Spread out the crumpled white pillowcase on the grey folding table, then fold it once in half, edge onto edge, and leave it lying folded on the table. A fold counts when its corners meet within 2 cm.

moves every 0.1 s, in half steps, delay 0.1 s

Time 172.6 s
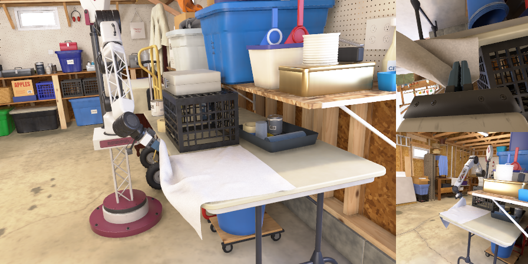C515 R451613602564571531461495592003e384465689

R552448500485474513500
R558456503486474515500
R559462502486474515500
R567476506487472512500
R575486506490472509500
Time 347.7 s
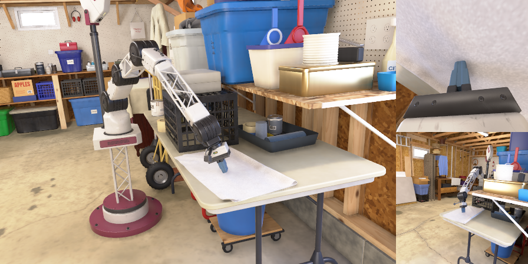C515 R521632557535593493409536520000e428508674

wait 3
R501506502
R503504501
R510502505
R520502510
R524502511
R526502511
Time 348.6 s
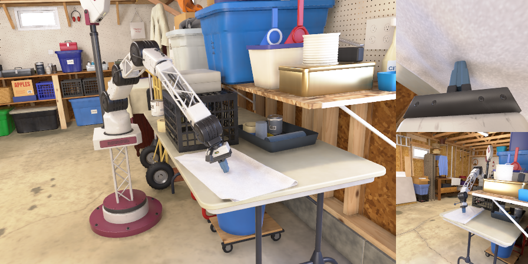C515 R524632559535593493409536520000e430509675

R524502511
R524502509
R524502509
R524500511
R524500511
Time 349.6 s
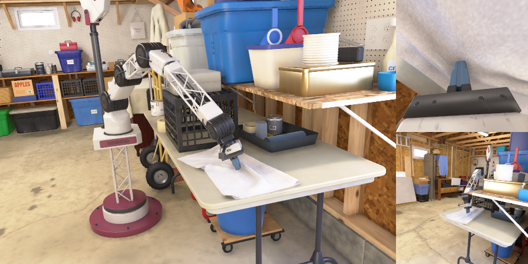C515 R536632564535593493409536520000e436511678

R512480505
R502464499
R485454492501502504500
R467456483502504508500
R443468472504506511500
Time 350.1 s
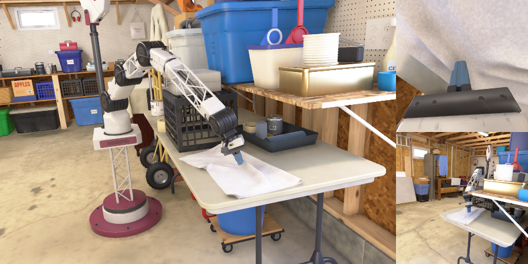C515 R537624564533594493408534521000e435507679

R421480462505510517500
R412486459506512519500
R412486459506512519500
R409488457507512521500
R409488457507512521500
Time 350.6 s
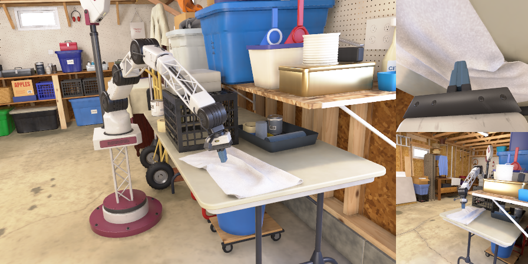C515 R515619554518598495407518531000e427506675

R412488460507510521500
R419490462506510519500
R439492471505508515500
R455496478504506511500
R478498490
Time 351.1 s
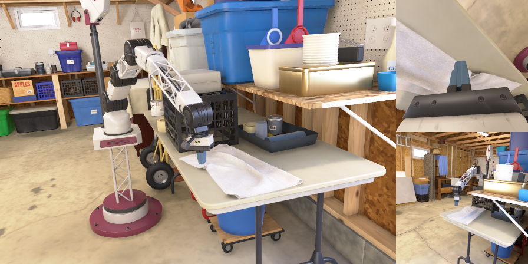C515 R495616545502600500408502540000e421507670

hold
hold
R500500500
R502502499
R516506497496500493500
R534514496491500486500
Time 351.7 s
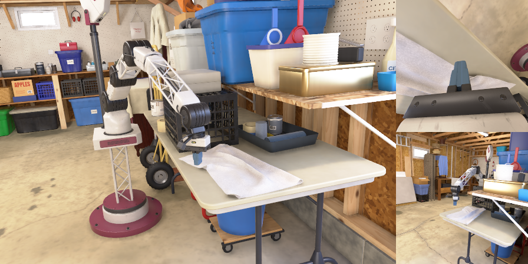C515 R494617544502600499409502541000e421508669

R554520492485500479500
R568528491481500474500
R574528489480500471500
R574528489480500471500
R568526489481500472500
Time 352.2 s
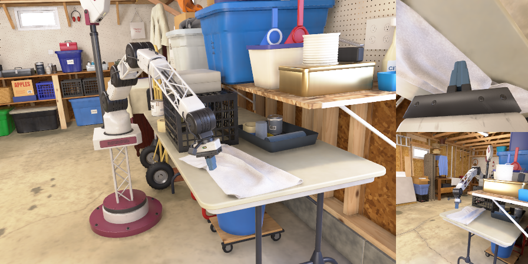C515 R512623541525596484412529538000e425511670

R558524490484500476500
R538524494490500482500
R520524498495500491500
R510526499497500497500
R504528499
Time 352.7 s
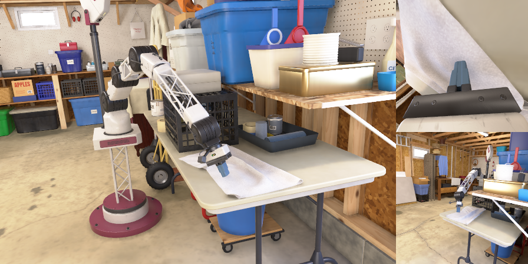C515 R521630539536590476417543535000e428515670

R500520500
R498508501
R487510500504502505500
R477510499507504510500
R470510497510504512500
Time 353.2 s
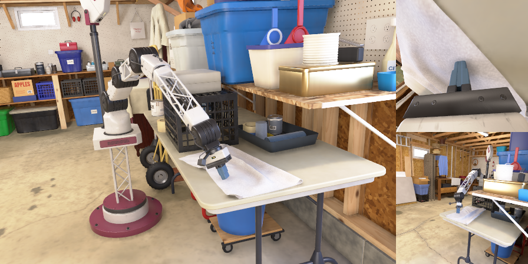C515 R519632539533591477416540537000e427516669

R467510496510504512500
R467510496511506513500
R467510496511504513500
R467508496511504513500
R467508496511506513500
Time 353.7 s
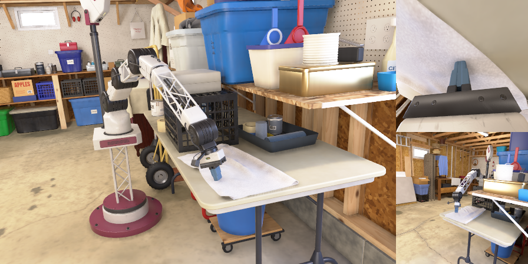C515 R510632538523596485414527544000e426518667

R468508498509504514500
R468508498509504516500
R470508497511506515500
R470508497511504513500
R470508497509504514500
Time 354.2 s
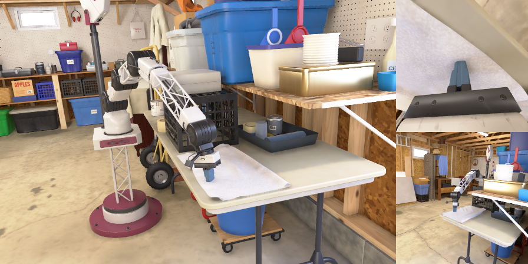C515 R503633537511599493414513550000e425521664

R472508496509504514500
R474508498509504514500
R477506499508504512500
R485506498
R494504500
